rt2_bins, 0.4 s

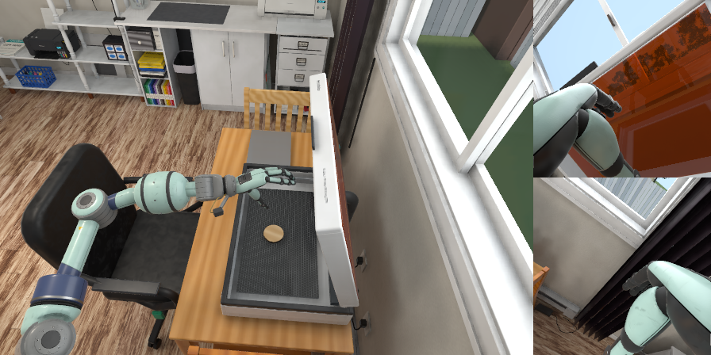R 453 10 625, 0 0 -100, 100 0 0, 96, tips 15 -12 123, 21 106 124, 4 106 125, -13 107 122. L 552 673 428, 74 13 -66, -61 -28 -74, 96, tips 15 12 123, 21 -106 124, 4 -107 125, -12 -107 122. Camera 540 50 1173, -3 68 -74, 100 7 3

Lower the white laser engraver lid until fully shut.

0 128 128 128 128 128 128 0 128 128 128 128 128 128 128 128 128 128 128 128 130 117 154 142 105 108 0 128 128 128 128 128 128 128 128 128 128 128 128
